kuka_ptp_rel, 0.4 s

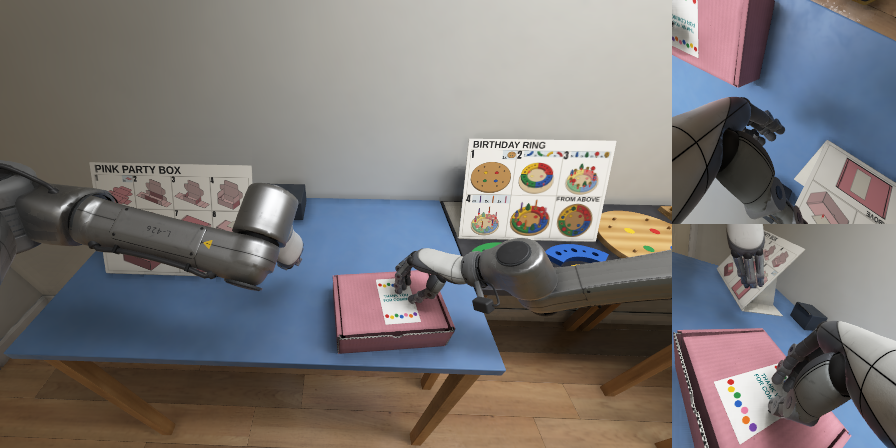R joints 74 76 -112 122 -26 -10 118, 508 -156 906, 2 30 -95, 72 66 22, 15, tips 16 34 135, 25 65 135, 7 65 136, -11 65 132. L joints 76 51 -85 135 48 -92 -11, 568 161 980, 59 63 -51, -6 66 75, 104, tips 9 10 133, 25 -113 134, 7 -112 135, -11 -113 131. Torso joints 726. Base. Head 0 41. Camera 141 -1 1432, 75 0 -66, 0 -100 0

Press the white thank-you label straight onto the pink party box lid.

R: PTP_REL {A1 -2.60, A2 1.22, A3 -0.10, A4 2.99, A5 -1.54, A6 -2.52, A7 -1.16}
R: GRIP(13.5)
R: SET_thumb({thumb_x 0.3, thumb_y 1.4, thumb_z -1.1})
L: PTP_REL {A1 -0.05, A2 0.00, A3 -0.01, A4 -0.17, A5 -0.01, A6 0.14, A7 -0.13}
